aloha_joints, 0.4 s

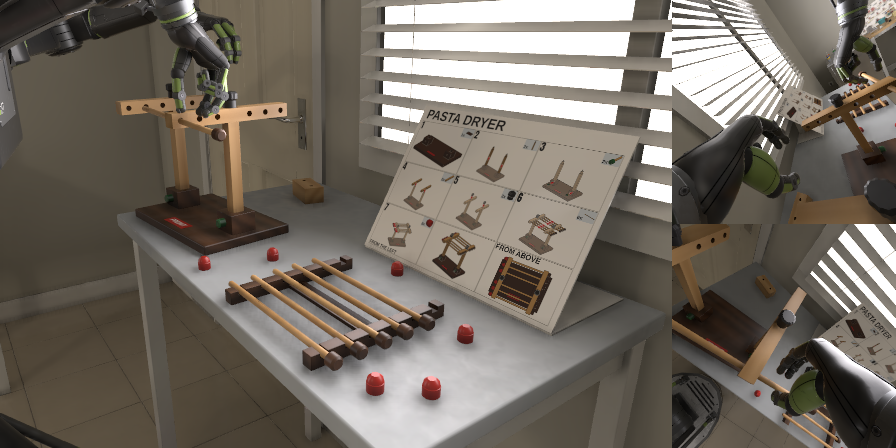R joints 114 36 -92 117 94 -80 64, 391 -65 280, -25 -6 -97, 91 33 -26, 25, tips 14 26 125, 22 65 125, 4 67 125, -10 40 66, -22 39 60. L joints 102 70 -86 102 125 -48 -30, 501 222 337, 24 -35 -91, -52 75 -42, 46, tips 15 -16 124, 23 -77 125, 6 -77 125, -10 -40 66, -21 -39 59. Torso joints 470. Base. Camera 257 -1054 401, 35 88 -33, 93 -37 0
[1.785, 1.229, -1.500, 1.783, 2.176, -0.833, -0.528, 0.48, 0.015, -0.016, 0.124, 0.023, -0.077, 0.125, 0.006, -0.077, 0.125, -0.010, -0.040, 0.066, -0.021, -0.039, 0.059, 1.993, 0.628, -1.605, 2.048, 1.641, -1.399, 1.112, 0.26, 0.014, 0.026, 0.125, 0.022, 0.065, 0.125, 0.004, 0.067, 0.125, -0.010, 0.040, 0.066, -0.022, 0.039, 0.060, 0.470, 0.000, 0.000, 0.000]

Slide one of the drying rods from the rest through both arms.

[1.784, 1.229, -1.500, 1.784, 2.175, -0.833, -0.528, 0.48, 0.015, -0.017, 0.124, 0.023, -0.078, 0.125, 0.006, -0.077, 0.125, -0.010, -0.040, 0.066, -0.021, -0.040, 0.058, 2.058, 0.393, -1.572, 1.984, 1.690, -1.433, 1.271, 0.23, 0.015, 0.027, 0.124, 0.023, 0.065, 0.125, 0.006, 0.065, 0.125, -0.010, 0.040, 0.066, -0.021, 0.039, 0.060, 0.471, 0.000, 0.000, 0.000]
